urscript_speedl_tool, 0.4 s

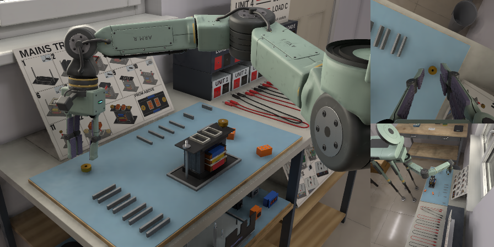R -237 443 763, -6 98 -18, -95 0 32, 36. Base. Camera 512, 0 44 90, 100 0 0

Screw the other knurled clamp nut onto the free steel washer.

speedl(in_tool([-0.004, 0.002, 0.043, 0.02, -0.37, -0.23]), a=5)
rq_move(178)
set_base([0.000, 0.000, 0.000])
